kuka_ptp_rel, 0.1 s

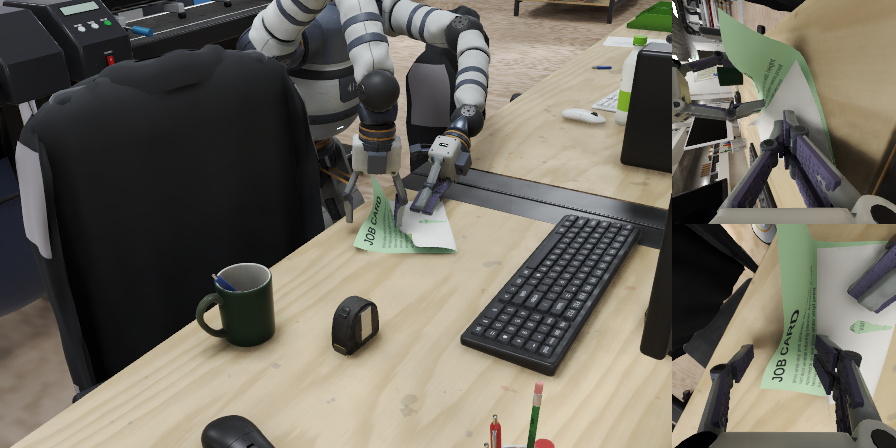R joints 148 5 -25 99 16 -41 22, 382 -377 34, -4 -3 -100, 83 56 -5, 76. L joints 101 -9 58 63 19 -17 -12, 422 -266 17, 5 -89 -44, -3 44 -90, 0. Torso joints 428. Camera 982 -1302 594, -53 71 -46, 81 58 -4

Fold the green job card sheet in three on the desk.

R: PTP_REL {A1 -0.80, A2 0.31, A3 0.30, A4 0.00, A5 0.15, A6 0.87, A7 -0.09}
R: GRIP(99.8)
L: PTP_REL {A1 0.01, A2 -0.01, A3 0.01, A4 0.06, A5 0.00, A6 0.06, A7 -0.01}
